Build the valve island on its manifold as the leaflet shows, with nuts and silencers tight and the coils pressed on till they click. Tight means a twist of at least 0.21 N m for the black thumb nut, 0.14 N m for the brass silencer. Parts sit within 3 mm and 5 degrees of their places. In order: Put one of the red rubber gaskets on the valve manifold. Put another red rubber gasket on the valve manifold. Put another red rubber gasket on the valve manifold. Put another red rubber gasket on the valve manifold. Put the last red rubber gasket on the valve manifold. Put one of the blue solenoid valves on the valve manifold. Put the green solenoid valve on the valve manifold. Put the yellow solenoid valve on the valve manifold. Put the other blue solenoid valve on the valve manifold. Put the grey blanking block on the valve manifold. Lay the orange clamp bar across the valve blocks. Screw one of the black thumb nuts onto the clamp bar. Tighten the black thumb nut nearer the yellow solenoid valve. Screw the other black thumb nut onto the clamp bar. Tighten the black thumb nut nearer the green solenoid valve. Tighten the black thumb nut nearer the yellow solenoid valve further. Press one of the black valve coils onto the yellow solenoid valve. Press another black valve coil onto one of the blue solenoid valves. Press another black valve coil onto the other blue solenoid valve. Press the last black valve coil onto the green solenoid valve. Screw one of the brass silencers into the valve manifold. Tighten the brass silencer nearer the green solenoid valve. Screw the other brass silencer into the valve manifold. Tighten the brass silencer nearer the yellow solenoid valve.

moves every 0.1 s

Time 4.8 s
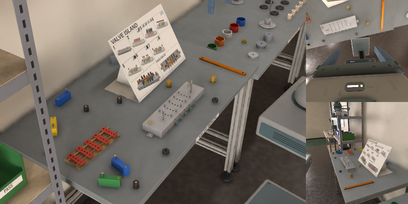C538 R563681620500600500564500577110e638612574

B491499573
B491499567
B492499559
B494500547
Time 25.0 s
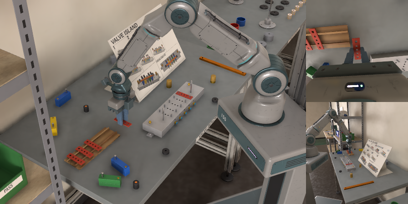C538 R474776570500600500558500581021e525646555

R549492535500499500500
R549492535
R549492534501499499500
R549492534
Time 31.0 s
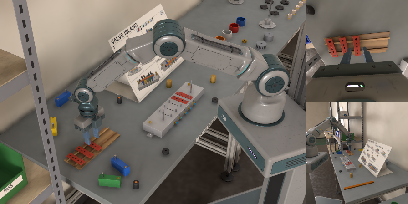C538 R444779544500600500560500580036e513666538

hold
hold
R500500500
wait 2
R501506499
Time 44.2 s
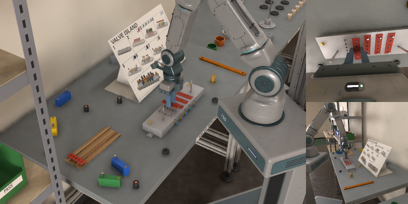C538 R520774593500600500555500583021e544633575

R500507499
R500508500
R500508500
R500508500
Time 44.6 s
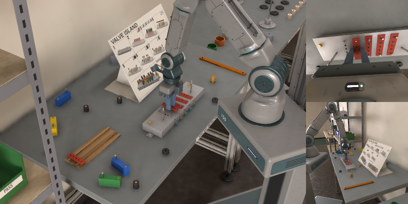C538 R519778593500600500555500583021e542635577

R500508500
R500507500
R500504500
hold
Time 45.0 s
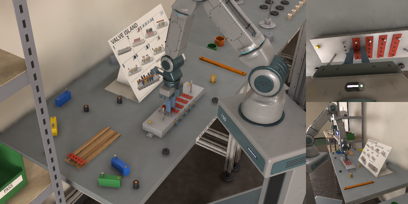C538 R520780593500600500556500583021e540637578

R500500500
hold
R500500500500500500510
R500500500500500500508
hold
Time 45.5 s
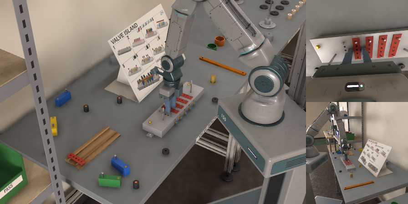C538 R519780593500600500556500583029e540637578

hold
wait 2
R499491499
R494482496
R481483486
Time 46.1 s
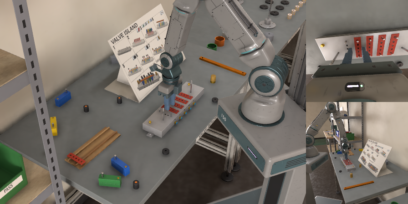C538 R518776592499600500556501583029e542635575

R466489474500501499507
R454495465
R449498461500501500500
R448500460
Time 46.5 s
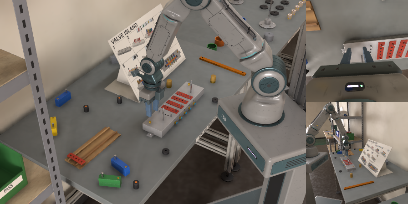C538 R498774577500600500557500582036e535636561

R447500460500501500500
R446500459
R446500459500501501500
R447500460500502501500
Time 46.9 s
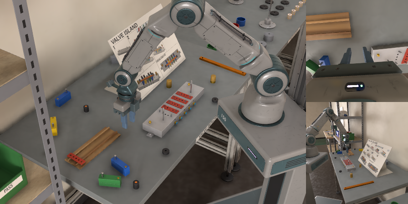C538 R475774560500600500558500581036e527643547

R447500460
R447500459
R447500460500501501500
R447500461
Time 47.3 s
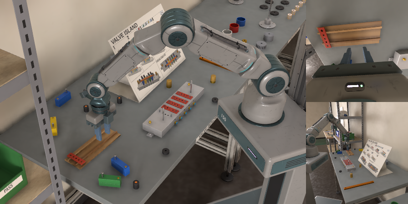C538 R452774542500600500560500580036e519655536

R448500461
R451502463500501500500
R458506467
R472510479
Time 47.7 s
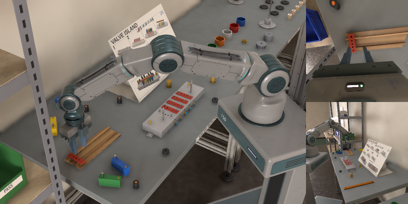C538 R433776527501600501560499580036e511674529

R486512491
R496509498
R499506500
hold
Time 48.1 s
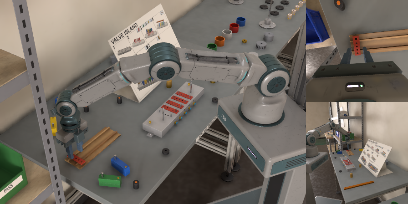C538 R431779526500600500560499580036e509680528

R500501501
hold
hold
hold
R500505500
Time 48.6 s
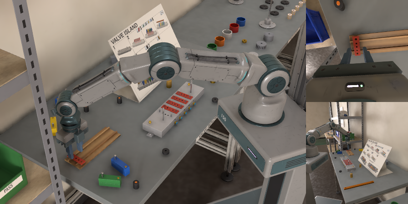C538 R431779526500600500560500580036e509680528

R500511500500499500500
R500514500
R500513500
R500508500
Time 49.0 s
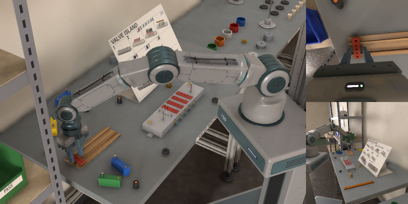C538 R431785526500600500560500580036e508684528

R500504500
hold
hold
R500500500500500500464
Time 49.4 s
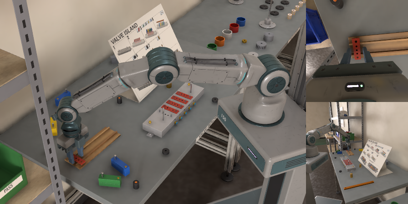C538 R431785526500600500560500580036e508684528

hold
hold
hold
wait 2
R503491502
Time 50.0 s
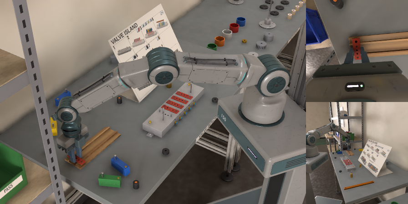C538 R431785526500600500560500580021e508684528

R508482506
R521478515
R534480524500499500500
R542481530
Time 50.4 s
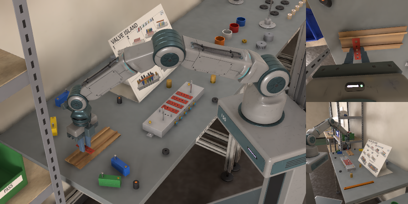C538 R441777534500600500559500581021e512670530

R547483533
R549484535500499499500
R549484535
R548484535500499500500
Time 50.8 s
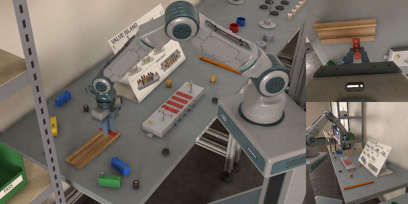C538 R460770547500600500558500581021e522650537

R548484535
R549484535500499499500
R549485535
R548485535501499499500
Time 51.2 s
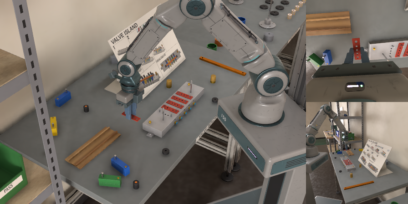C538 R483763563499600500557501582021e534636546

R548484534
R548484534500499500500
R548487534
R544497532500499499500
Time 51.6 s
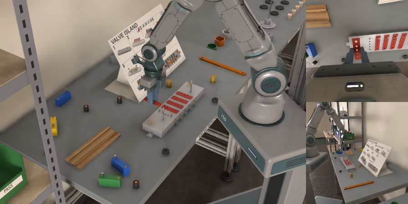C538 R504757578499600500556501583021e547626554

R538509527
R527525520
R517535513
R508534506
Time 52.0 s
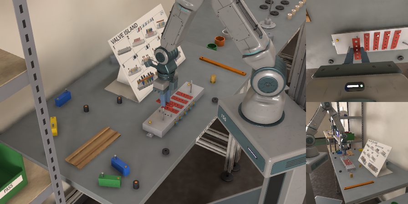C538 R514766585500600500555500583021e546628563

R502525502
R500514500
R500507500
hold
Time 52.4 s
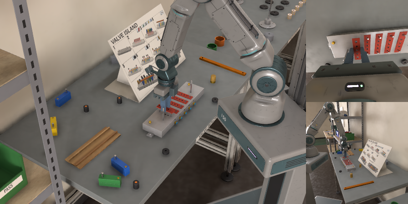C538 R514774585500600500555500583021e541633567

R500501500
hold
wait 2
R500502500
R499505500
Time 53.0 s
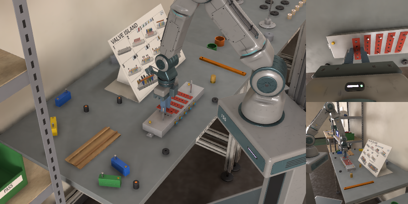C538 R514775585500600500555500583021e540633567

R499507500
R500509501
R500511500
R500512500
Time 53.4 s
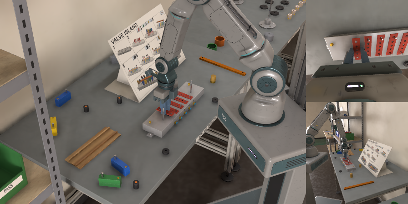C538 R514778585500600500555500583021e538636569

R500512500
hold
hold
hold
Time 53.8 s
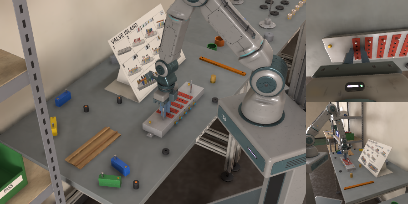C538 R514780585500600500555500583021e536638570

R500500500500500500510
R500500500500500500508
hold
hold
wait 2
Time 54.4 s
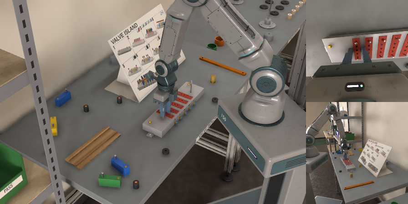C538 R514781585500600500555500583029e536638570

R499490499
R495482497
R484480488500501500500
R470484479500502500513
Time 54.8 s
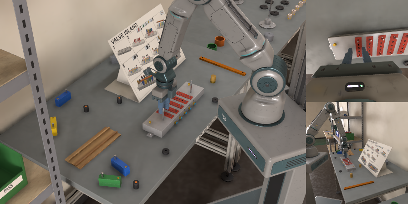C538 R511775583500600500556500583029e539634565

R458487472500503500500
R453490467500503500500
R452491463500504500500
R453492460500504500500
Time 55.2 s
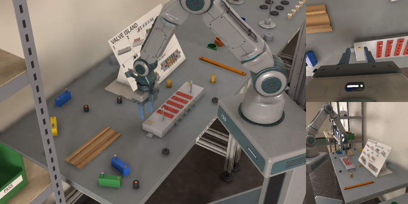C538 R492770570500600500560500580042e534636551

R458493456500504500500
R464493451500504500500
R473495446500504501500
R481497442500503501500
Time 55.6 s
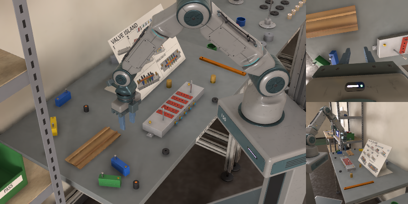C538 R477767552500600500564500577042e531640536

R489499440500503500500
R494500440500504500500
R497503445
R498506454499503500500
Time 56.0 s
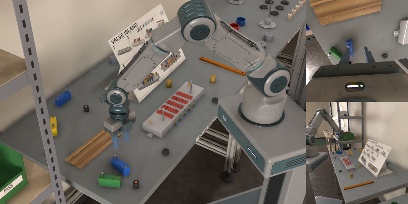C538 R473767524500600501568499573042e532643521

R498510472
R499512488
R500509497
R500505499
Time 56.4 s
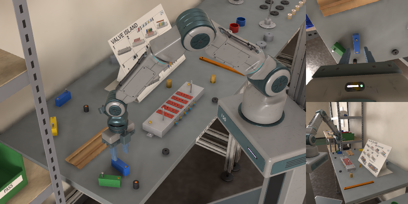C538 R472772516500600500570500572042e531647517

R500503500
hold
hold
hold
R500505500
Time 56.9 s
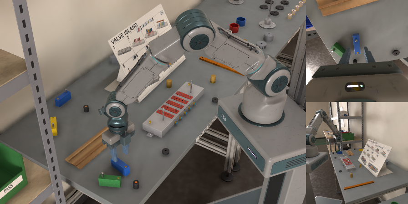C538 R472772516500600500569500572042e530647517

R499511501
R499516501
R499518500
R500518500
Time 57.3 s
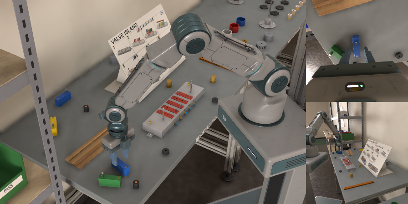C538 R472778517500600500570500572042e527651517

R500516500500500501500
R500510500
R500505500
hold
